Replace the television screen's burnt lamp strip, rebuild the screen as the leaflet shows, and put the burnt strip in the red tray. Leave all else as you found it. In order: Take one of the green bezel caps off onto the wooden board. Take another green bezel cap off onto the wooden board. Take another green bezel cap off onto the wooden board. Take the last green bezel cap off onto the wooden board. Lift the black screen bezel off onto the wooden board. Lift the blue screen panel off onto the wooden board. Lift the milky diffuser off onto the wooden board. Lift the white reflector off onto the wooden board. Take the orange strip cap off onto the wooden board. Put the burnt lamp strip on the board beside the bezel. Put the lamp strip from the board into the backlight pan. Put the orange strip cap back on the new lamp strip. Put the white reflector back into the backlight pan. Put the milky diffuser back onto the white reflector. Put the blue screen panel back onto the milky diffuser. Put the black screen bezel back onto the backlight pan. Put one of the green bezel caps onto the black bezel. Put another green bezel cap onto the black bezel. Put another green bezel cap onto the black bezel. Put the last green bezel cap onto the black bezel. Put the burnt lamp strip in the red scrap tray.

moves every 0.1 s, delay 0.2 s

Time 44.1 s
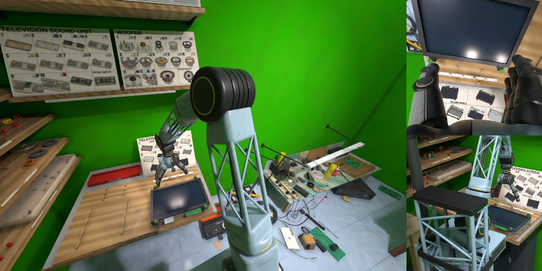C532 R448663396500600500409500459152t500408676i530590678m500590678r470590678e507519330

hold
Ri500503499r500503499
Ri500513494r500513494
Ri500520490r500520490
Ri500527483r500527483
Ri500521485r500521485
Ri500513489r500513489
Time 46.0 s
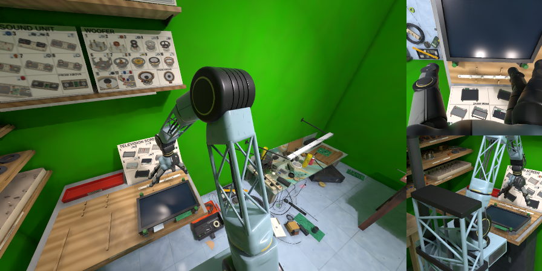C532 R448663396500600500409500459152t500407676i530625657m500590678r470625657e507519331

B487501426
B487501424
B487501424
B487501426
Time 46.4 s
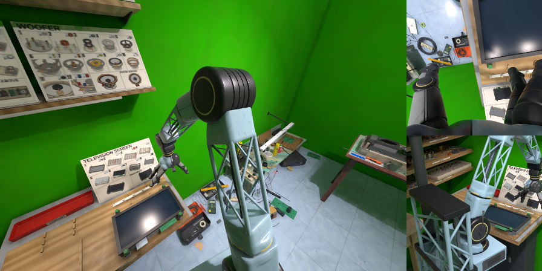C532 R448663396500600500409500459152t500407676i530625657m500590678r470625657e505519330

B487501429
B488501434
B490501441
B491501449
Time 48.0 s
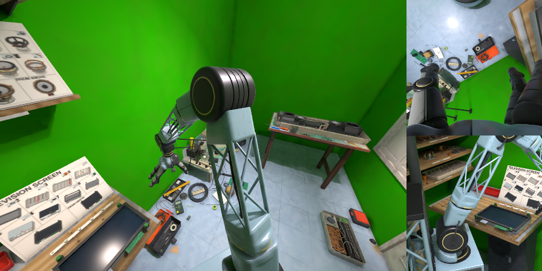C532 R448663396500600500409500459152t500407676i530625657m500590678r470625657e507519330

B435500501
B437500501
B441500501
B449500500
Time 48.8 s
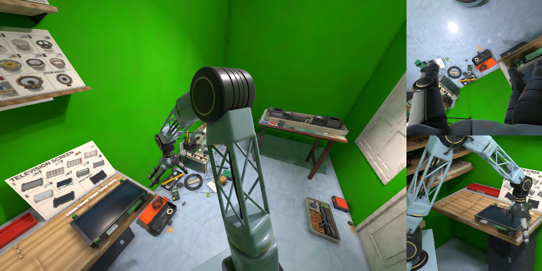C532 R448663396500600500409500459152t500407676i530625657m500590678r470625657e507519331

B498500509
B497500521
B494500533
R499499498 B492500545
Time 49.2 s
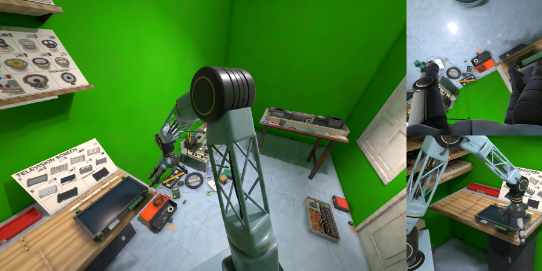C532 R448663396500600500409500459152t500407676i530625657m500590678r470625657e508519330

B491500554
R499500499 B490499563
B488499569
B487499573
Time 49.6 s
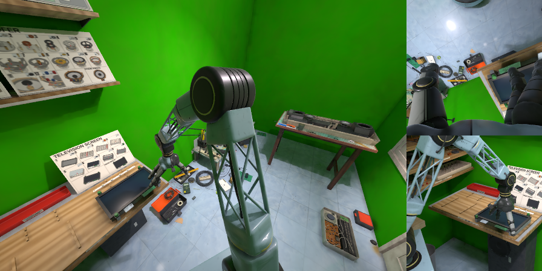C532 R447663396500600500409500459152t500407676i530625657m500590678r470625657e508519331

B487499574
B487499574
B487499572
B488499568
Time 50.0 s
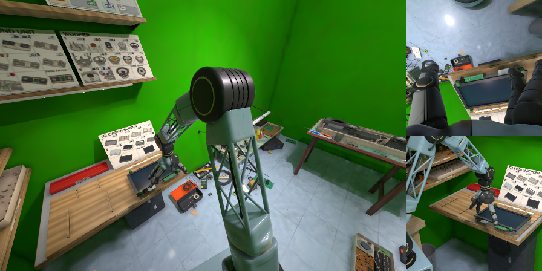C532 R447663396500600500409500459152t500407676i530625657m500590678r470625657e509519332

B490499561
B491499552
B492499542
B494500531
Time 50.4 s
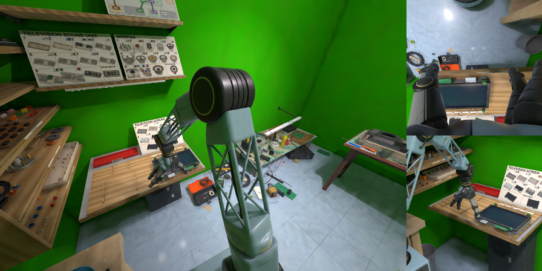C532 R447663395500600500409500459152t500407676i530625657m500590678r470625657e507519330

R501500501 B497500519
B500500508
R502500501 B509500502
B524500500
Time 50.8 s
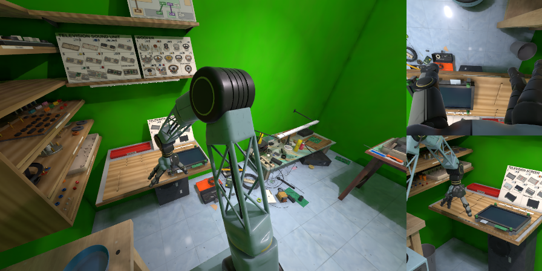C532 R447663396500600500409500459152t500407676i530625657m500590678r470625657e507519330

B539500500
B550500500
B556500501
B558500501
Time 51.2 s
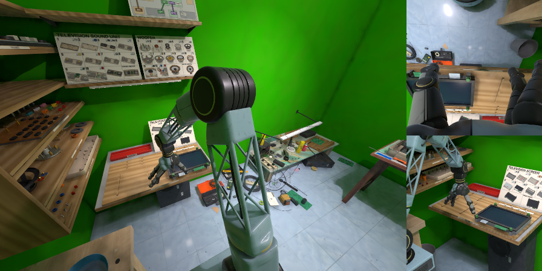C532 R448663396500600500409500459152t500407676i530625657m500590678r470625657e507519330

B554500501
R500500500 B545500500
B531500500
B516500500
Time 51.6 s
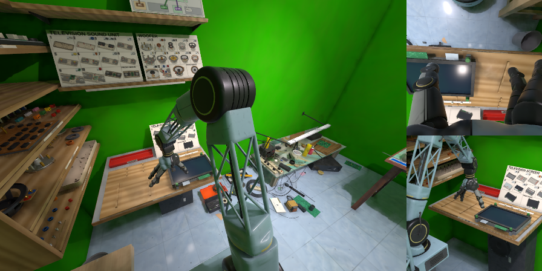C532 R448663396500600500409500459152t500407676i530625657m500590678r470625657e508519328

hold
hold
hold
hold
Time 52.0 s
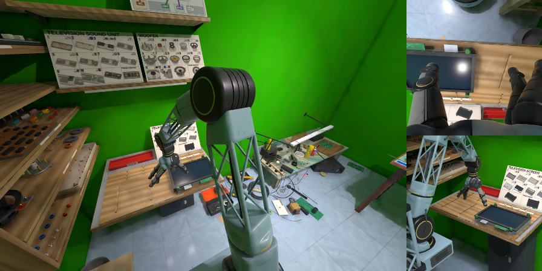C532 R448663396500600500409500459152t500407676i530625657m500590678r470625657e507519331

Rt500503500m500498500
R501501499t500506500m500494500
R502504500t500509500m500491500
R503506500500500501500t500510500m500490500
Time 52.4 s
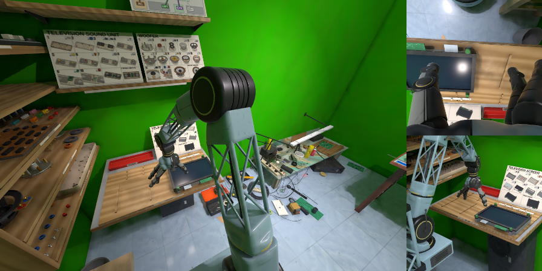C532 R448663396500600500409500459152t500411676i530625657m500587679r470625657e507519330

R503507500t500510499m500490499
R503508500499500501500t500508499m500490499
R503509500499500501500t500507500m500490500
R504509500t500506500m500490500
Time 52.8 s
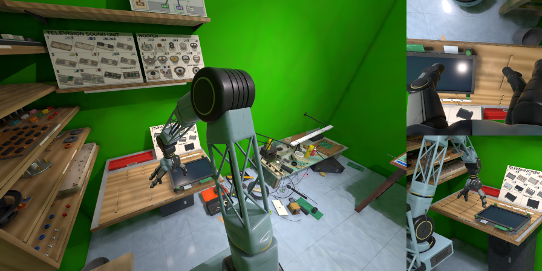C532 R449666396499600499409499459127t500423676i530625657m500573678r470625657e507520332

R504508500500500501500t500507500m500489500
R503507500500500502500t500507500m500489500
R503508500t500508500m500489500
R504508500499500501500t500508499m500489500
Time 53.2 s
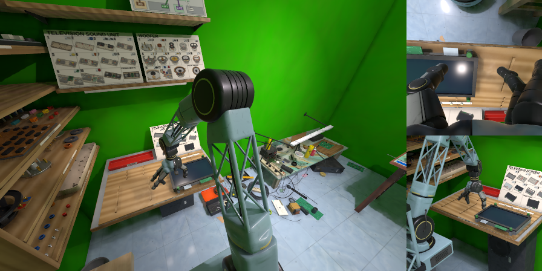C532 R450669396498600499409498459109t500429676i530625657m500562678r470625657e508521334

R504508501499500501500t500509500m500489499
R504508501t500509500m500489494
R503509500500500501500t500509500m500489489
R502509499500500502500t500509500m500489485
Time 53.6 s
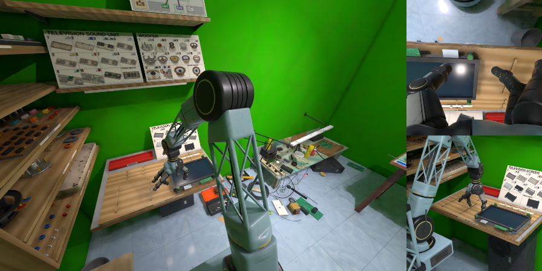C532 R452673396496600498409495459083t500439676i530625657m500546676r470625657e508522336

R503509500t500509500m500490488
R504508500499500501500t500509496m500490493
R503508500t500510491m500490498
R503507500500501501500t500511486m500490499
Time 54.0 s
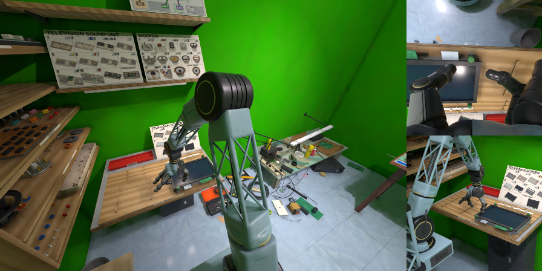C532 R453677396494600497409493459059t500450675i530625657m500532661r470625657e509523339

R504506499500501501500t500511485m500495500
R503505499500500501500t500510490m500495500
R502504500t500508495
R501502501t500507499m500497500
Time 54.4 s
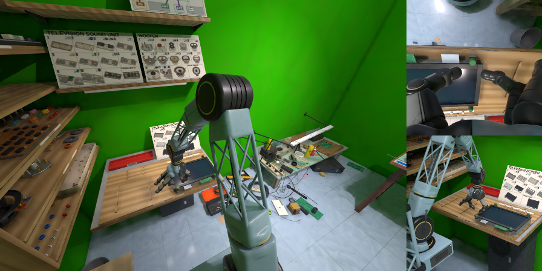C532 R454680395493600497409492460035t500465659i530625657m500523660r470625657e510524340

R501501500t500506501
Rt500506501
Rt500506500
Rt500505500
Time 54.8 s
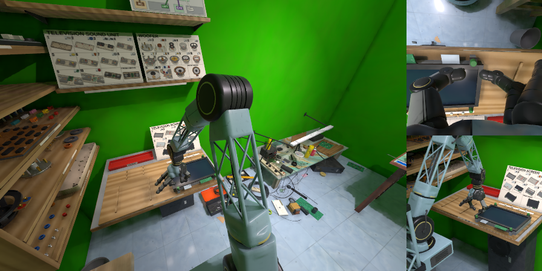C532 R454681396493600497409492460026t500471658i530625657m500520660r470625657e510524341

Rt500501499i500499501m500496499r500499501
R500504500499500500500t500501500i500500501m500500501r500500501
R499509499t500501499m500499499
R499515500t500502500m500502500
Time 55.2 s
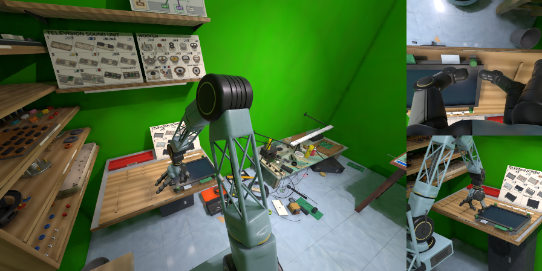C532 R455681396493600497409492460019t500476658i530625657m500519660r470625657e510524341

R499517499
R500514499
R500511500i500501499r500501499
R500507500
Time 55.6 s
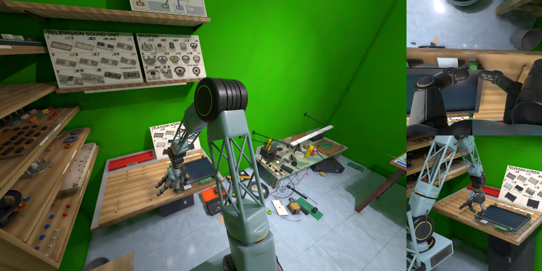C532 R454688395493600496409492460019t500477658i530624658m500520660r470624658e508528345

R499505500
Ri500502498r500502498
hold
Rt500502500i500502498m500499500r500502498
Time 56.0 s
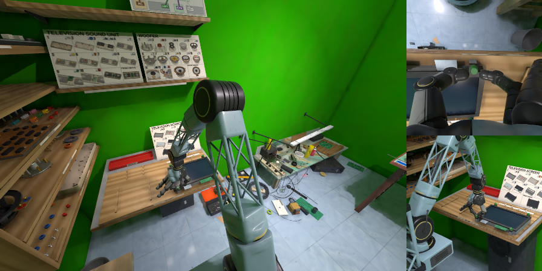C532 R454690395493600496409492460019t500478658i530623659m500520660r470623659e507529347

Rt500505500m500496500
Ri500502498
Rt500504500m500496500
Rt500500501m500496500
Rt500498500m500496500
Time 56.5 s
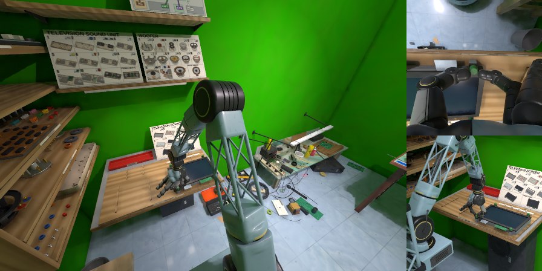C532 R454690395493600496409492460012t500481658i530622659m500516660r470622659e507529347

Rt500501499m500497499r500502498
Rt500506497i500499500m500491495r500499501
R501500500t500510494i500496503m500485491r500495504
Rt500511493i500493506m500483489r500492506
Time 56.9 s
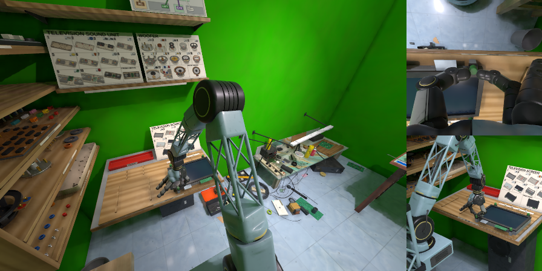C532 R454690395493600496409492460011t500481658i530622660m500515660r470622660e507529347

Rt500513493i500494504m500481489r500491507
Ri500496503r500492506
Ri500496503r500492505
Ri500494504
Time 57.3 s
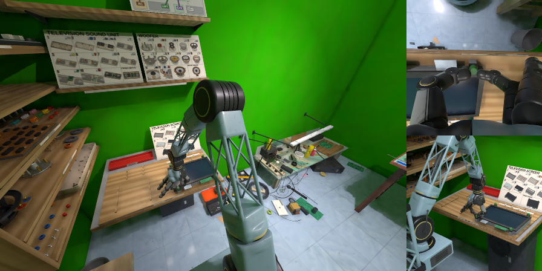C532 R454690395493600496409492460010t500482658i530611668m500515660r470612667e507529347

Ri500497502r500495503
Rr500493504
Ri500499500
hold
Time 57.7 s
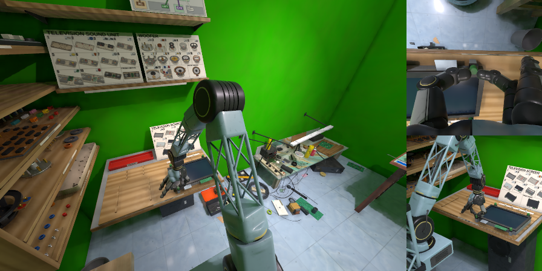C532 R454690395493600496409492460010t500482658i530607671m500515660r470604672e507529347

R500499500i500497501r500497501
R500497500i500495503
R500493500i500494503r500497501
R499488501i500494503m500481488r500496501
R495484506
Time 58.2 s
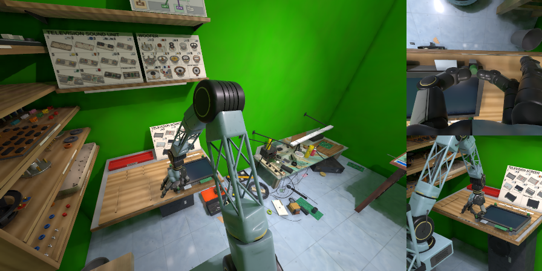C532 R454689395493600496409492460010t500482659i530603673m500515661r470598675e507528346

R490484513i500496501r500498501
R482486523
R476489531i500497501
R471495539
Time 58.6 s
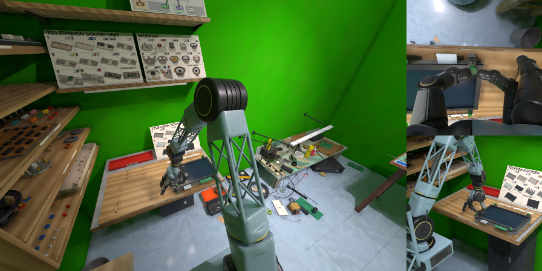C532 R452684398493600496409492460010t500482659i530597675m500515661r470595676e508527345

R468500543
R467502544
R466501544501500501500
R466500543
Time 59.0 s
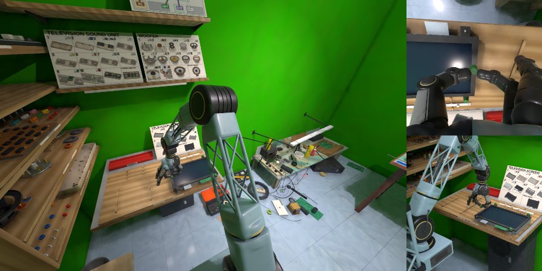C532 R440681413493600496409492460010t500482659i530595676m500515661r470594676e503534353

R466499542
R466501542
R467503542
R472508537
